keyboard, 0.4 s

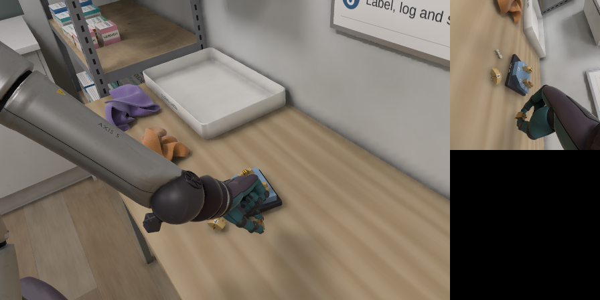R -1 542 480, 53 84 -5, 10 0 100, 4, tips 15 33 124, 16 58 126, 6 44 64, -10 42 58, -22 42 52. Camera 604, -7 60 79, 99 12 0

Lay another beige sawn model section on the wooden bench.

> a26 f25 q1 x4
